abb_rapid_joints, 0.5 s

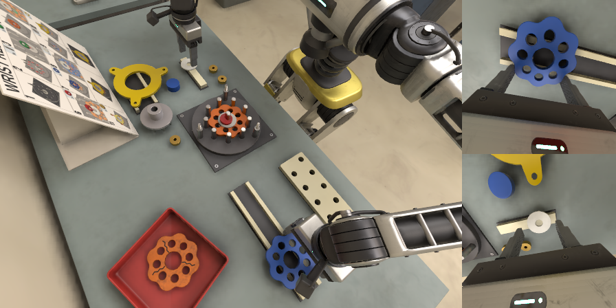R joints 94 57 -102 124 -93 82 -119, 356 -206 56, 0 0 -100, 12 -99 0, 65. L joints 74 90 -86 108 -94 79 -154, 344 448 29, 0 0 -100, 13 -99 0, 91. Torso joints 364. Base. Camera 547 384 566, -27 -37 -89, -89 45 8
T_ROB_R: MoveAbsJ [94.1,57.1,-101.8,124.4,-92.9,81.9,-119.5], vmax, fine, tool0;
T_ROB_R: g_MoveTo 64.8;
T_ROB_L: MoveAbsJ [74.4,89.8,-85.9,108.2,-93.6,79.0,-153.7], vmax, fine, tool0;
T_ROB_L: g_MoveTo 91.5;
Set_torso [363.9];
Set_base [0.0,0.0,0.0];

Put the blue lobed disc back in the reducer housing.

T_ROB_R: MoveAbsJ [94.1,57.1,-101.7,124.5,-92.8,82.0,-119.3], vmax, fine, tool0;
T_ROB_L: MoveAbsJ [76.7,90.6,-82.6,109.0,-91.7,84.3,-153.9], vmax, fine, tool0;
T_ROB_L: g_MoveTo 81.5;
Set_base [-0.1,0.0,0.0];
